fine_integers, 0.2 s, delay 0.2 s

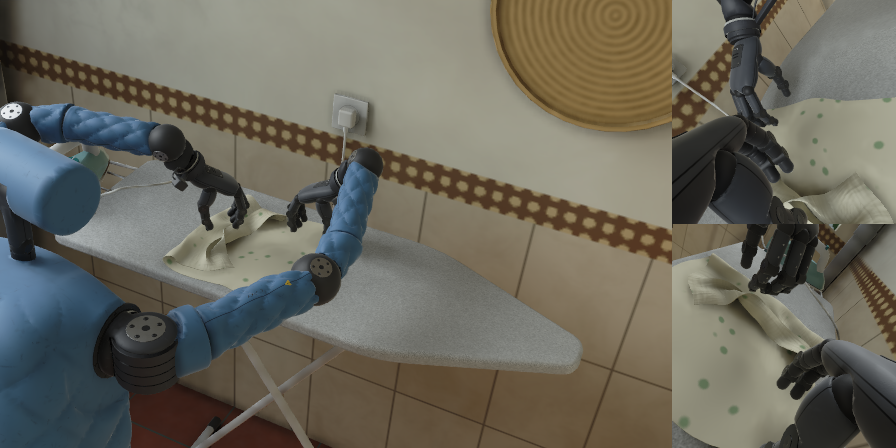R 685 -266 917, -1 1 -100, 11 99 1, 57, tips 17 10 123, 27 84 125, 6 84 124, -16 84 121. L 567 -116 954, 0 0 -100, -72 69 0, 37, tips 17 -20 123, 26 -73 125, 6 -74 124, -15 -74 121. Camera -645 -861 1930, 77 31 -56, 42 -91 7
68452,-26641,91684,-1729,-31295,-127,5724,1659,1004,12338,2691,8365,12463,560,8391,12437,-1590,8397,12109,56745,-11619,95408,-12338,28887,14,3721,1692,-1985,12337,2594,-7334,12465,560,-7377,12422,-1498,-7367,12090

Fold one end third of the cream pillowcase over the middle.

68418,-26651,91725,-1729,-31299,-130,5764,1668,974,12338,2646,8391,12463,560,8412,12440,-1547,8422,12110,57071,-10959,94805,-9730,29858,36,3683,1700,-2043,12376,2608,-7289,12467,560,-7369,12426,-1512,-7329,12091
